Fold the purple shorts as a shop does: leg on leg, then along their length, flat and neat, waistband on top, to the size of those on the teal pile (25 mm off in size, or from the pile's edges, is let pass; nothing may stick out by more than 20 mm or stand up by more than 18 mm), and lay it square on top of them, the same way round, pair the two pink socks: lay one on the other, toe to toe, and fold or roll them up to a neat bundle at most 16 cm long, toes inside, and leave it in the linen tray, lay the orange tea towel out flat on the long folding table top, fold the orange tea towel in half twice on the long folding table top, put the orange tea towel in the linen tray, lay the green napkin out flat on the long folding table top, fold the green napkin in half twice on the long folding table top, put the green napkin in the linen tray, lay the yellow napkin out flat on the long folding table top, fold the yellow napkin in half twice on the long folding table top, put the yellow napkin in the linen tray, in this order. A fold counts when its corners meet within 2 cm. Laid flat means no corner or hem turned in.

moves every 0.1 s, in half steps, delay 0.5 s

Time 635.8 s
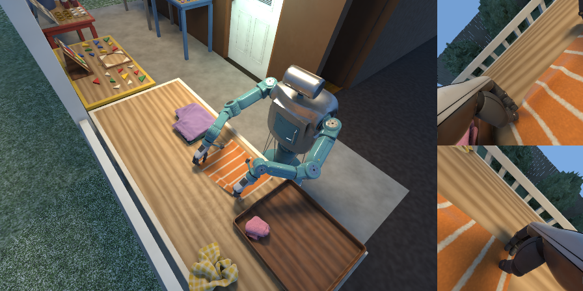C550 R482788453502600501420502440021t515529625i521565626m504565625e530747534 L535782398500600500580500560000t513463624i520450625m505449625e627748414

Ri500492499m500495500
Rt500502499i500493499m500495500
Rt500501499i500492498m500494499
Ri499497499m500494499
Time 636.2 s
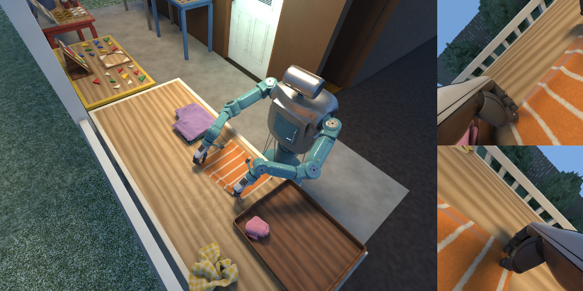C550 R482788453502600501420502440010t515534625i521560626m504558625e530747533 L535782398500600500580500560000t513463624i520450625m505449625e627748414

Rm500494499
Rm500494500
Rt501512497i499492497m500497498
R500510503t502522492i499485494m501495496
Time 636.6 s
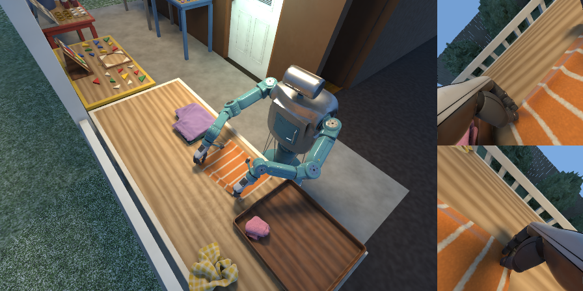C550 R482788453501600501420502440005t515534625i522553626m504553626e531747533 L535782398500600500580500560000t513463624i520450625m505449625e627748414

Rt503529488i498481492m501492494
Ri498485493
Rt502522490m501492496
R499504502
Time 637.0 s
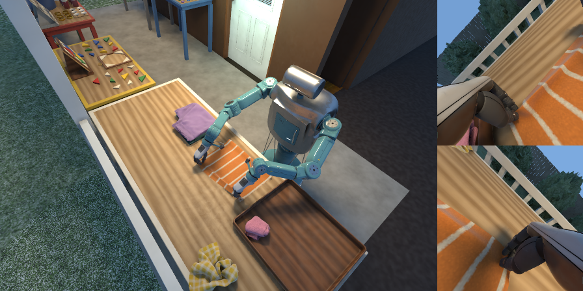C550 R482788453501600501420502440003t515533625i521552625m504550626e531747533 L535782398500600500580500560000t513463624i520450625m505449625e627748414

R499498502
R500488503 L498496499
R505476504 L500492500
R508466506499500502500 L503486502
R514464508498500503500 L508484506
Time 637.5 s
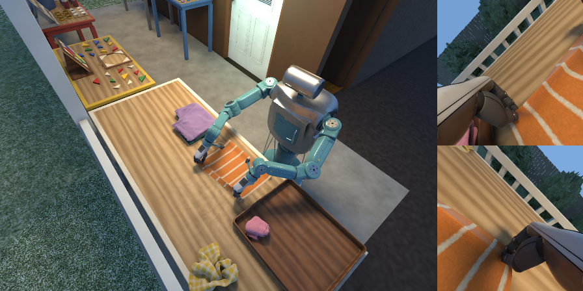C550 R482788453502600501420502440000t516541623i522545623m504550625e531747534 L535782398500600500580500560000t513463624i520450625m505449625e627748414

R517466510498500503500 L512484507499500502500
R522468514 L516482509
R522468517499500502500 L519482512499500502500
R527468520498500503500 L522480514499500502500
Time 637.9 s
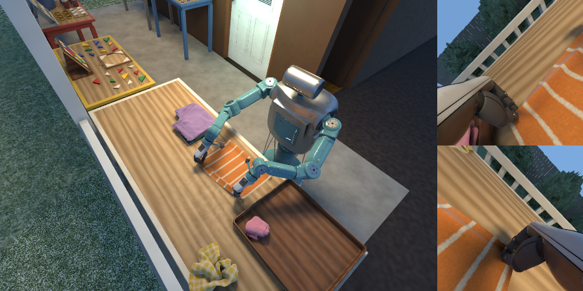C550 R482785454502600501420502440000t516541623i522545623m505550625e529746535 L535781398500600500580500560000t513463624i520450625m505449625e627748414

R530470523 L525478516499500502500
R535472524499500502500 L529476522499500502500
R536476525499500502500 L532476524
R533482522499500502500 L530478520499500502500
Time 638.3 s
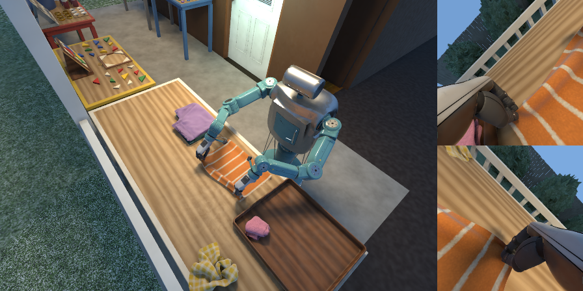C550 R486778456500600500420500440000t516542622i522545623m505550625e527747540 L538777399499600499580502560000t513463624i520450625m505449625e629748412

R527488518 L524482515
R516494512500500500500 L514490508
hold
R500500500
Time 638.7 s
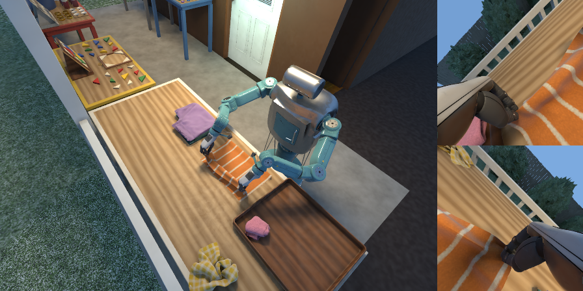C550 R493772461497600498420497440000t516542622i522545623m505550625e525748546 L543772403497600498580504560000t513463624i520450625m505449625e634748410

hold
hold
hold
hold
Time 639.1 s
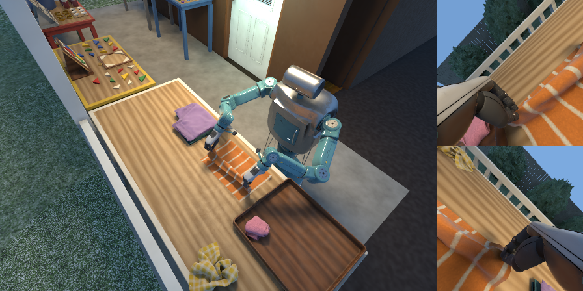C550 R497769464496600497420495440000t515543622i522545623m505550625e524749549 L548769406496600497580505560000t513463624i520450625m505449625e636748409

hold
hold
hold
hold
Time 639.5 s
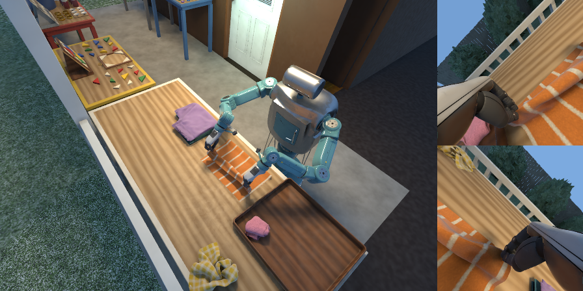C550 R497769464496600498420496440000t515544622i522545623m505550625e524749548 L548769406496600497580504560000t513463624i520450625m505449625e636748409

hold
hold
hold
hold
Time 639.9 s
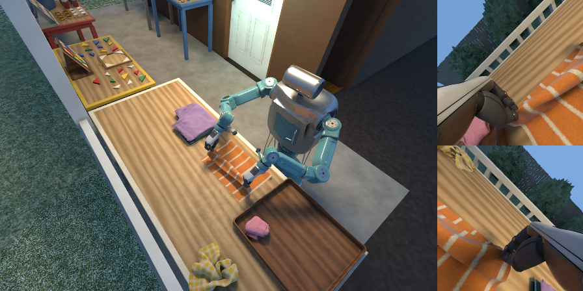C550 R497769464496600498420496440000t515544622i522545623m505550625e524749548 L548769406496600497580504560000t513463624i520450625m505449625e636748409

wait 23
R513482510499498502500e493492512 L511484508499500502500
R526464522496496505500 L523464520496500505500
R540444533495494506500 L539442532495502506500e525480484
R551434539495492506500 L551430539496502509500
R557428543494490508500 L557428543494500508500
R559428547492490507500 L559430545495502506500
R558428549494488505500 L558428546495506506500
R559428547496484505500e489464524 L559426547496512505500e518464489
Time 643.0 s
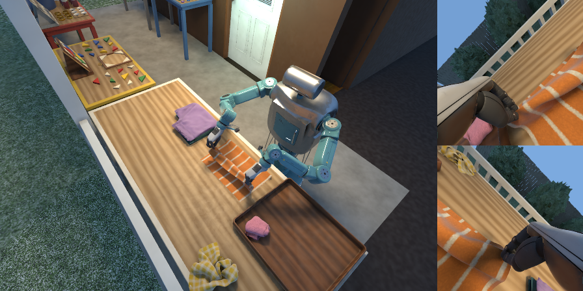C550 R502763468494600495422492438000t515544622i522545623m505550625e523747552 L552763409493600495580508559000t513463624i520450625m505449625e639746407

R558428546498484503500e486442535 L561426549498516503500e529442484
R557430548498484503500e488424546 L564432548498518503500e543428483
R561446551499482502500e491428556 L566448552499518502500e552432484
R567466553497480500500 L569466555500518503500e553450490
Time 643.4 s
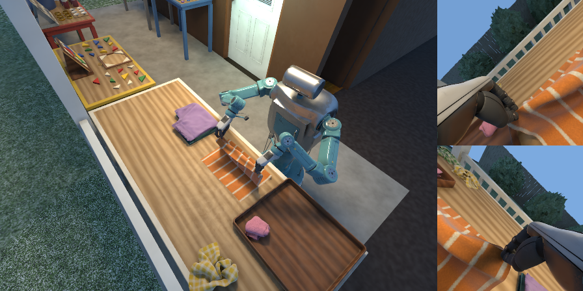C550 R514748477489599489427484433000t515544622i522545623m505550625e521744558 L564748418487599491581516557000t513463624i520450625m505449625e644741404

R573484560498480499500 L575482557500520500500
R574492561501478498500e502478547 L576490555501522498500
R561496551501482498500e504470548 L564494548501518498500
R542496537501488498500 L544494538501512498500
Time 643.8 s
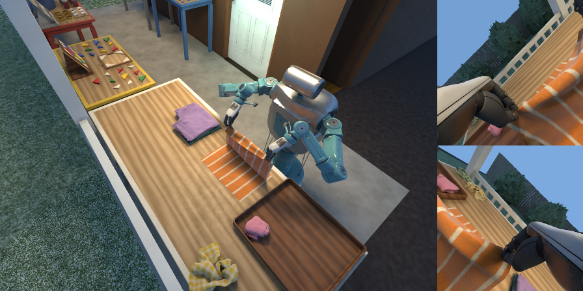C550 R526734487487598485436480425000t515544622i522545623m505550625e518730567 L577734429483598491586520547000t513463624i520450625m505449625e652728401

R523498520501492498500 L522498521
hold
L502500501501502498500
hold
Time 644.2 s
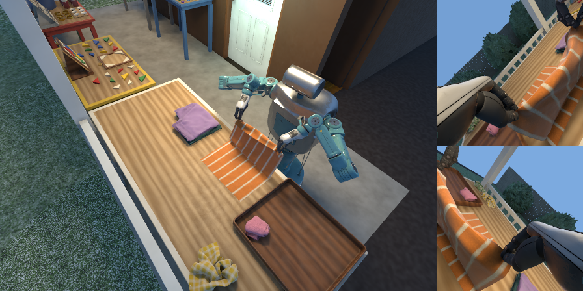C550 R541732499488598483447479418000t515544622i522545623m505550625e519725577 L591731440481598493591521535000t513463624i520450625m505449625e661724400

hold
hold
hold
hold
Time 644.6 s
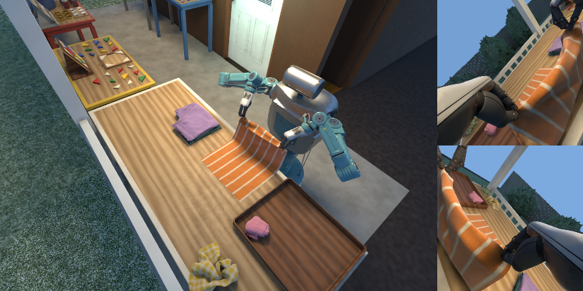C550 R544732501489598483450480416000t515544622i522545623m505550625e519725579 L594731442481598494593520532000t513463624i520450625m505449625e661724400

hold
hold
hold
hold
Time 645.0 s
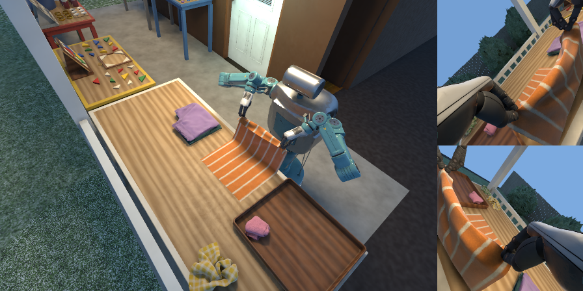C550 R544732501490598483450480416000t515544622i522545623m505550625e519725579 L594731442481598494593520532000t513463624i520450625m505449625e661724400

hold
hold
hold
R487504490500504500500 L487504490500496500500
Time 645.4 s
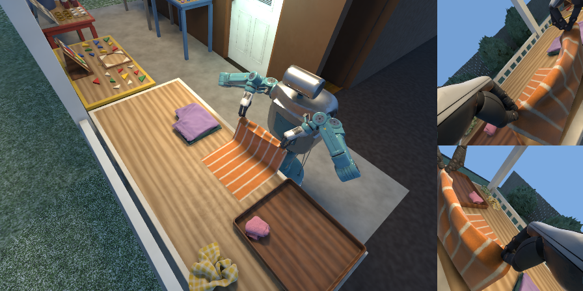C550 R544732501490598483450480416000t515544622i522545623m505550625e519725579 L594731442481598494593520532000t513463624i520450625m505449625e661724400

R471510478500510500500 L470512480500492500500
R455520466500514500500 L453524469500486500500
R447528460500516500500 L444532465500484500500
R447534460500516500500 L443538462500482500500
R449536461501518498500 L447542460500484500500
R452542461501516498500 L452546461501484498500e488522503
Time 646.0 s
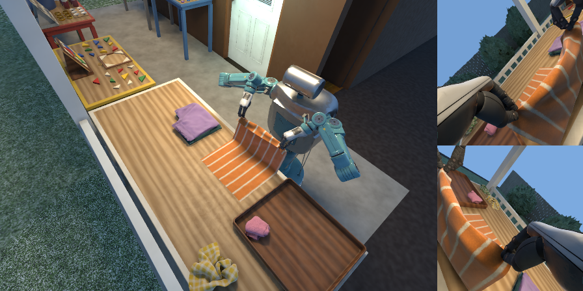C550 R541732499489598483448480417000t515544622i522545623m505550625e519725578 L591732440482598493592520534000t513463624i520450625m505449625e660725400

R456548462501514498500 L453550462502486497500
R459556464502512497500 L454556465502488497500
R461560465504512498500 L455560466502488497500
R459558464504512498500 L457558465502488497500
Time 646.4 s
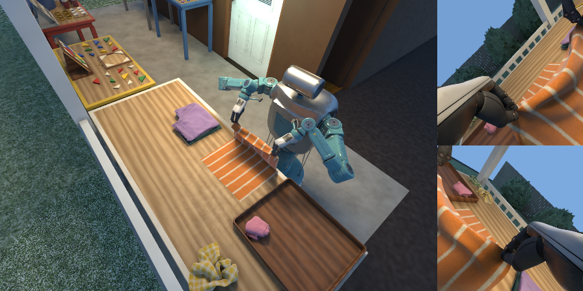C550 R530739491488598485438481424000t515544622i522545623m505550625e518730574 L580739433483598492587519545000t513463624i520450625m505449625e655729400

R457554465504510495500e501518478 L458556466502490497500
R457554465504510495500 L458556466504490495500
R458556466504508495500 L458554466504492495500
R457554465504508495500 L457550465504492495500e478514509
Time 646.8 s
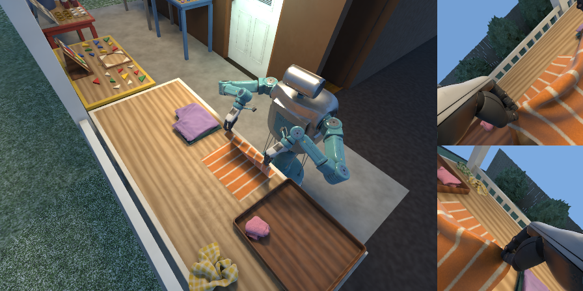C550 R521750484489599489431485430000t515544622i522545623m505550625e519735569 L571751425487599492583515554000t513463624i520450625m505449625e652735401

R452552464504508495500 L455550463504492495500
R452552464505504494500 L453552462505494494500
R455550463506502492500 L453554462506498492500
R455546461507500490500 L453548462509500492500
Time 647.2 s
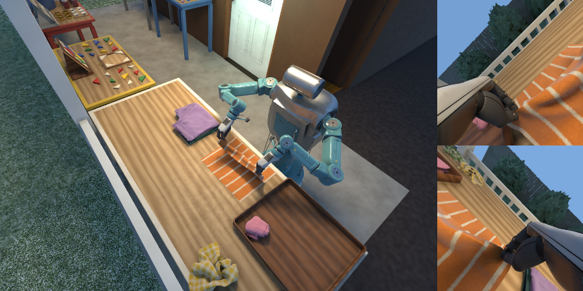C550 R512762476492599493425490434000t515544622i522545623m505550625e519739564 L562763418491599494579510560000t513463624i520450625m505449625e647740403

R453544462509500492500 L453542462509500492500
R458534469506500492500 L461530468506500492500
R469520474504500495500 L470518477504500495500
R484506485 L484506488
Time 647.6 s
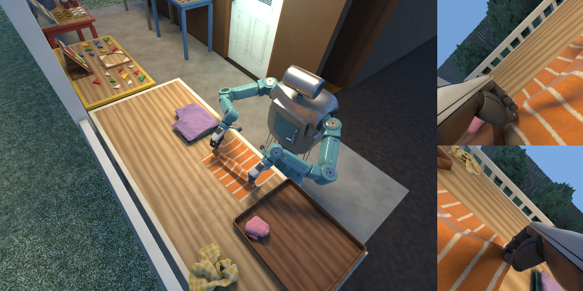C550 R503773469497600497423496437000t515544622i522545623m505550625e521743557 L552773410497600498577504563000t513463624i520450625m505449625e641743406

hold
L500500500
hold
hold
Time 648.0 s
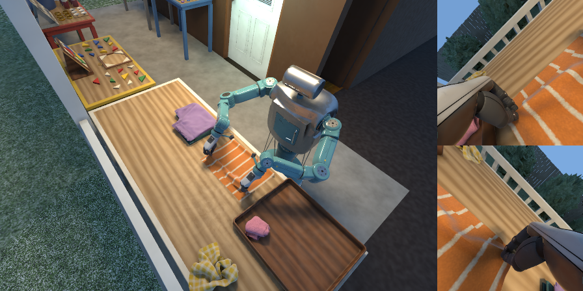C550 R494780462504600503422504437000t515545622i522545623m505550625e523743548 L544780404503600503577495563000t513463624i520450625m505449625e634744409

hold
R500500500 L498500499505500494500
R498500499501500498500 L496502495510502487500
R497502498502500497500 L495502494516502479500
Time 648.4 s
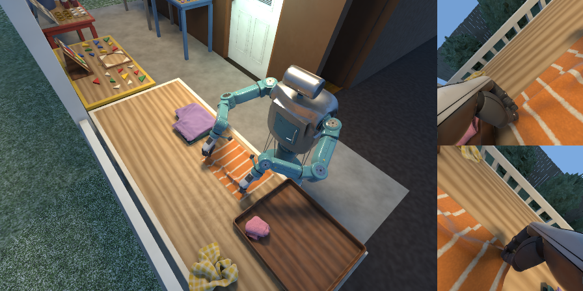C550 R494780462503600503423504437000t515545622i522545623m505550625e523743547 L544781404503600503577496563000t513463624i520450625m505449625e633744409

R496502495504500495500 L493502492521500476500
R495504494504500495500 L490502493518500479500
R492506494504500495500 L490506490513500482500
R490512493504500495500 L488512489510500487500
R490518493502500497500 L487516490506500492500
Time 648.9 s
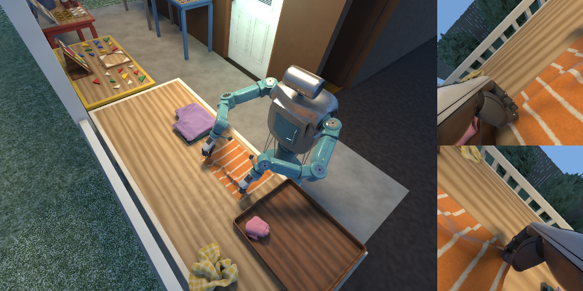C550 R493780462504600503423505437000t515545622i522545623m505550625e524743547 L544781403509599508577488562000t513463624i520450625m505449625e629743411

R493522492 L492518494500500500500
R497522498 L498518499496500505500
R500516500499500502500 L503518500496500505500
R500512500 L502516501496500502500
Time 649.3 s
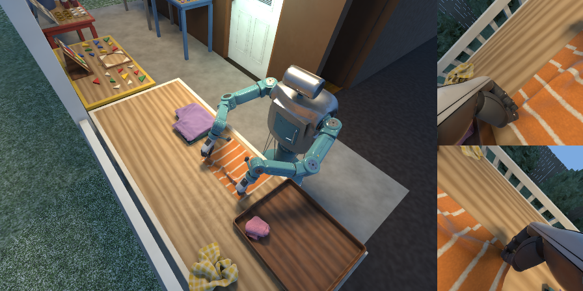C550 R492781461507600506423509437000t515545622i522545623m505550625e525742543 L542782402524595520574469560000t513463624i520450625m505449625e619738417

hold
L501504498499500502500
hold
hold
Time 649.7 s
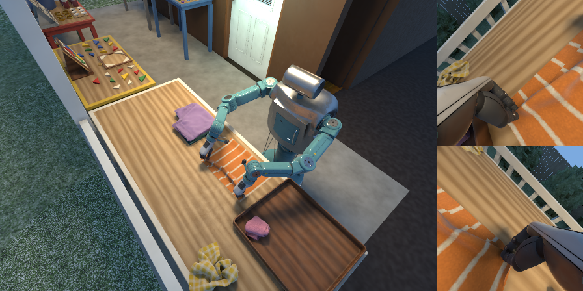C550 R491786460508599507423511437000t515545622i522545623m505550625e525744542 L541785401524595520574469559000t513463624i520449626m505449625e619740418

hold
R500500500499500502500t502515493i498491495m500494496 L500500500499500502500t505478491i500516493m499506496
R498500499t501503498i499501499m500502498 L498500499498500503500t504490497i501503498m499497499
R497500500498500503500t500489502i499518503m500512500e496494505 L498500499496500505500t503506500i502487501m499487500
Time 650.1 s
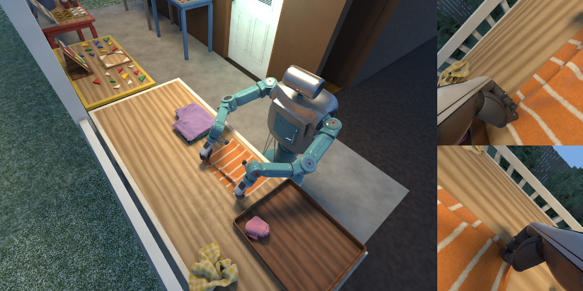C550 R491787460508600506423510437000t515545622i522545623m505550625e525744542 L541787401523596519574470560000t513463624i520449626m505449625e620741417

R497498500498500503500t500483503i500518502m500514501 L498498499495500506500t503511501i503484501m500486500
R496498502498500503500t500482503i500518501m500513501 L497496500494500508500t502514501i501484499m500487500
R497498500498500503500t500491502i499513500m500508500 L496498499495498506500t500508501i500492499m500494500e510498490
R498498499498500503500i499509500m500505500 L496498499496498505500i500498499
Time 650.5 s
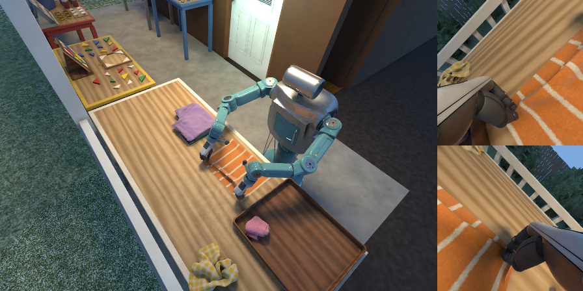C550 R491787460507600506423509437000t515545621i522547624m504551625e525745543 L541787401522596518575472560000t512462624i518449626m504448625e620741417

R498498499t500501500 L497496500498500503500
Rm499500500
Ri500501500 L500500500499500502500
Ri500499500m500498500
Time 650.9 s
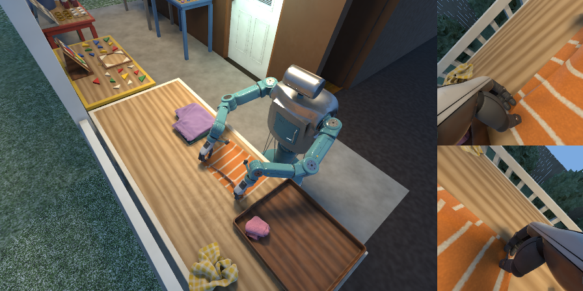C550 R490786460505600504423506437024t515527624i521566625m504567625e525744544 L540786400517597515576478561026t515474624i521432625m504433625e623742415

Ri500498500m500497500
Ri500497501m501497500
hold
Ri500497500
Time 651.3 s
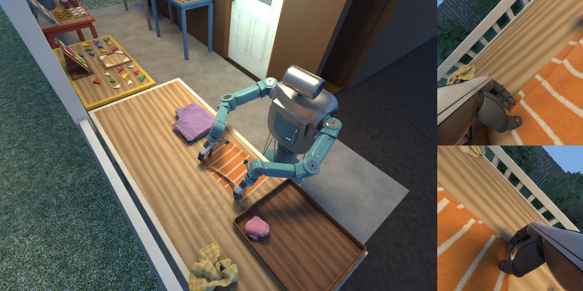C550 R490786460504600503423505437027t515528624i521570625m504569625e525744544 L540786400515598513576480562027t515474625i521432625m504433625e623742415

Rm500499500
R499490502i501498500 L502490501498500503500
R499478502 L502476501494500505500
R500466500500500503500 L502468501491500508500
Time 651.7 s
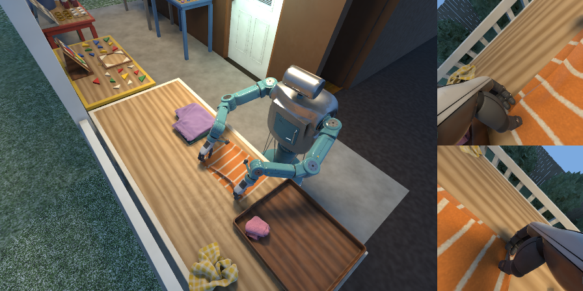C550 R490786459504600503423505437024t515528624i521568626m504566625e525744544 L540786400515598513576480562027t515474625i521432625m504433625e624742415

R500466500 L502468504492500511500
R500476500 L503478502494500508500
L502490501
hold
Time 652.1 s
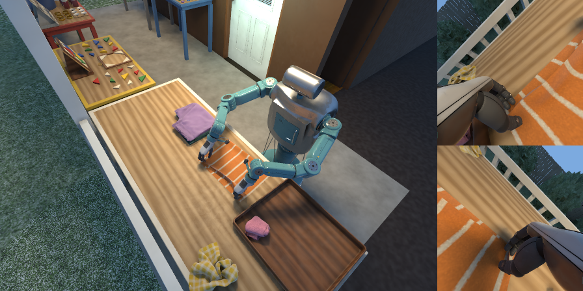C550 R490784460504600503423505437022t515528624i521565626m504565625e524743544 L540784400513598511576483562027t515474625i521432625m504433625e625741414

hold
R496508489497494500500 L498508496496500505500
R492518481495488504500 L495514494492500511500
R493524482495488504500 L495522494492498511500
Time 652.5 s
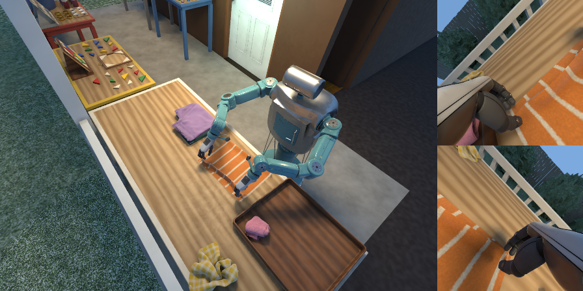C550 R490779460503600503423504437022t515528624i522565626m504565625e524741544 L540779401508599507577490563027t515474625i521432625m504433625e627741412

R496526489496490502500 L498524496493498510500
R496528495 L501526498
R498530499 L503526500
R500520500499500502500 L500518500
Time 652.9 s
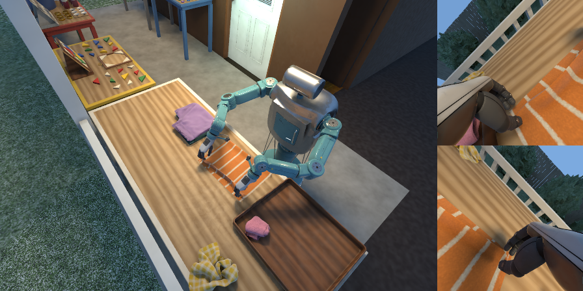C550 R489781458502600502425503434022t515528624i522565626m504565625e524742543 L540780400504600504577494563027t515474625i521432625m504433625e629742411

R499508502 L499508502
hold
hold
L500500500
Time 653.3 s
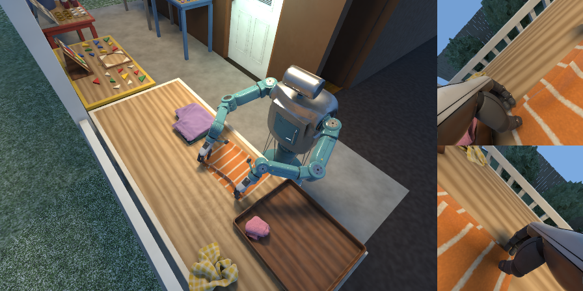C550 R488786456501600500428501430022t515528624i522565626m504565625e525745543 L539786399500600501577499564027t515474625i521432625m504433625e631746411

Rt500502500i499496500m500497500 Lt500496500m500501501
Rt500505500i499493500m500495500 Lt500493500i500504501m500504501
Rm500495500 Li500504500m500505500
Rt500505500i500493500m500494500 Lt500494500i500505500m500506500
Rt500505500i500493500m500494500 Lt500495500i500506500m500506500
Ri500492499m500494499 Lt500495500m500506500
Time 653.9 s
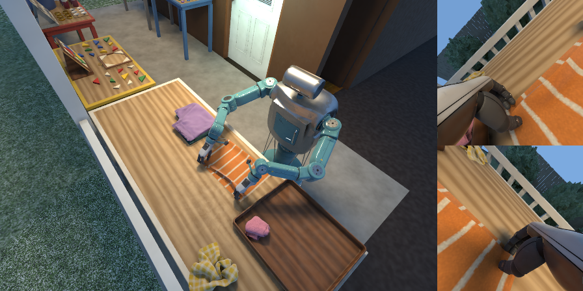C550 R488787456500600500428500430022t515528624i522565626m504565625e525746544 L539787399500600501577499564027t515474625i521432625m504433625e631746411

Rt500507499i500491498m500493499 Lt500495500i500505500m500506500
Rt499503499i500493498m500492499 Lt500495500i500506500m500506500
Rt500511497m500495498 Lt500494500i500506500m500506500
Rt501519494i499491496m500494496 Lt500493499i500506499m500506499
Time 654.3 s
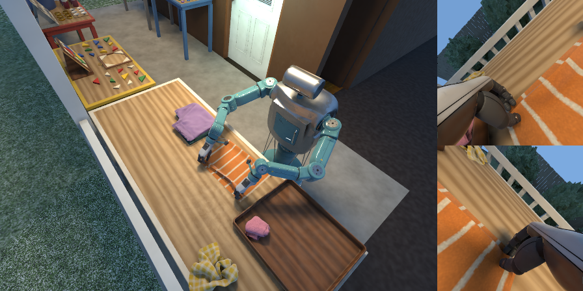C550 R488787456500600500428500430011t515532625i521558626m504559626e525746544 L539787399500600501577499564014t515467625i521437625m504438626e631746411

Rt501523491i498488494m501493495 Lt500493499i500507499m500507499
Rt501520492 Lt500497499i500507499
Ri500490496 Li500508498
Lt501488497i499507498m501504498
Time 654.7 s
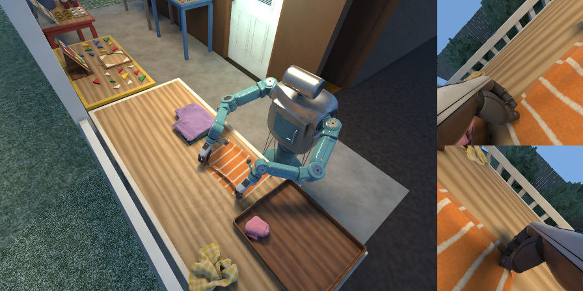C550 R488787456500600500428500430005t516533625i521550625m504555627e525746543 L539787399500600501577499564002t515461625i521444626m504446626e631746411

Lt501479494i498510496m501506497
Rt501517493 Lt502472490i498514494m501509495
hold
hold
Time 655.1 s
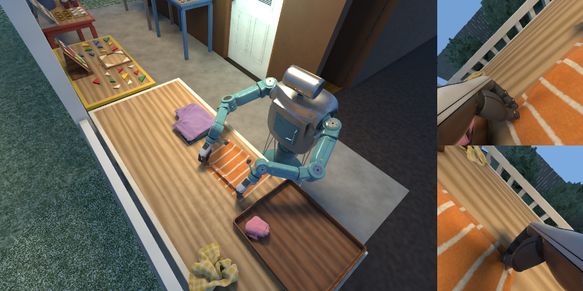C550 R488787456500600499428500430000t516540623i517547624m505553624e525746543 L539786399500600501577500564000t515463626i522447626m503450626e631746411

Lt503474490m502510495
hold
Lt503474490
hold
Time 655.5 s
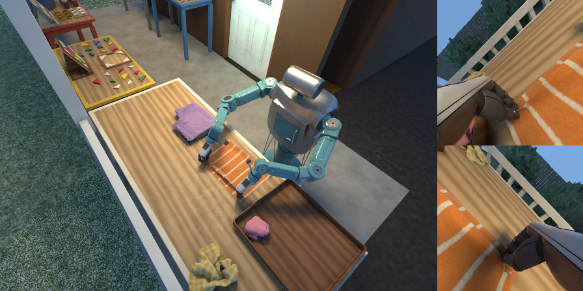C550 R488787456501600500428500430000t516542623i521547624m505552624e525746543 L539786399500600501577499564000t514461626i524449626m503450626e631746411

hold
R509488504 L509492504
R518476513 L517482510
R528462523502500501500 L528470519497500500500
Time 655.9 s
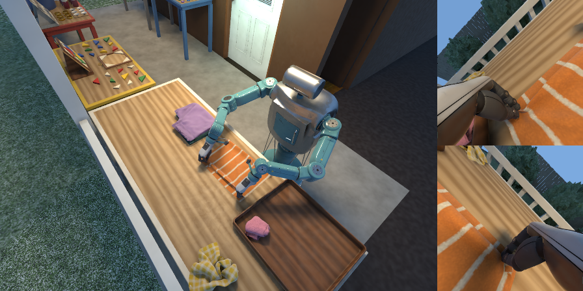C550 R488787456501600500428500430000t515543623i521547624m505550623e525746543 L539786399500600501577499564000t514460626i525451625m503450626e631746411

R534458531e485482536 L535462527
R541456536498500503500 L542458531498502503500
R544456538495500506500 L543458535495504506500e540486480
R545458539492498507500 L545460539493504510500
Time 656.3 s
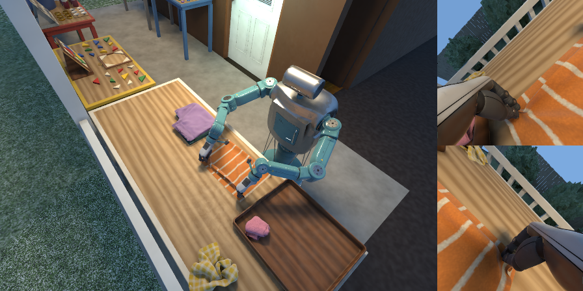C550 R490785457500600500428500430000t515543622i521547624m505550623e524745545 L541785400500600501577499564000t514459626i525452625m503450627e632746410

R545458539491496508500i499491495 L545458539493504510500
R546466542491496508500 L545464539493504510500
R547476541491498508500 L545472539493504510500
R550490540491498508500 L547488541493504510500
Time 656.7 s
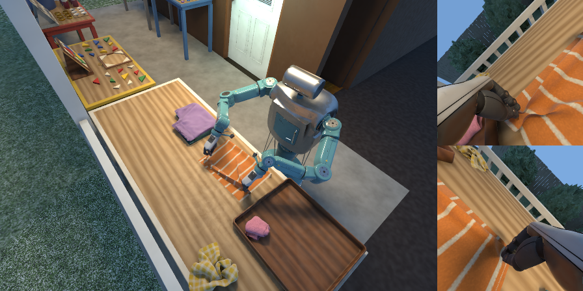C550 R498776465497600498428497431000t515543622i521547624m505550623e521743554 L549776407497600498578504563000t514459626i525452625m503450627e639744406

R550502540491498508500t502512495 L549502542493502510500
R551514541491500508500i497493497 L549516542493502510500e536510495
R551524541490500510500 L549528542490500510500
R550534540490500510500 L548536539490500510500
